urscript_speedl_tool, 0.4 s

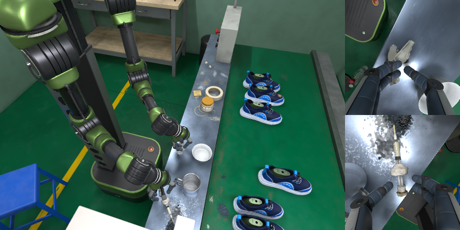R -56 895 302, 5 99 -13, -93 0 -36, 40, tips 0 -29 145, 12 28 147, -12 28 147. L 42 912 549, 12 99 2, 98 -12 15, 4, tips 0 11 145, 12 -10 147, -12 -10 147. Camera 1680, -1 77 64, 100 1 0

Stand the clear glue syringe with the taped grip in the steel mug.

speedl(in_tool([-0.002, 0.001, 0.017, 0.00, 0.00, 0.00]), a=5) # right
rq_move(175) # right
set_thumb([0.000, 0.000, 0.000]) # right
set_index([0.000, 0.000, 0.000]) # right
set_middle([0.000, 0.000, 0.000]) # right
speedl(in_tool([0.000, 0.000, 0.000, 0.00, 0.00, 0.00]), a=5) # left
rq_move(244) # left
set_thumb([0.000, 0.000, 0.000]) # left
set_index([0.000, 0.000, 0.000]) # left
set_middle([0.000, 0.000, 0.000]) # left
